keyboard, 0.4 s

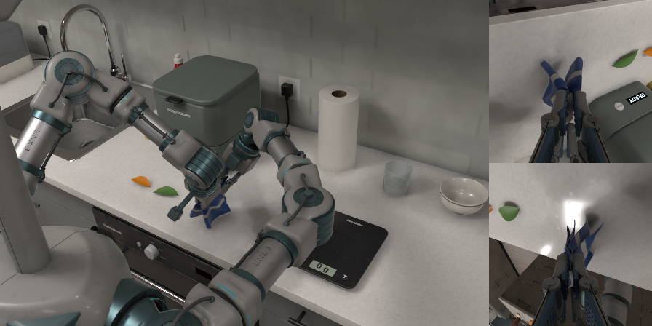R -112 785 1010, -51 86 4, 72 45 -53, 3. L -158 784 956, -13 84 53, -71 -45 53, 8. Base. Camera 888, -4 58 82, 100 7 0

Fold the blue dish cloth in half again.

R> d36 f17 s27 i2 j3 x3 L> d36 f16 s27 i2 j3 x1
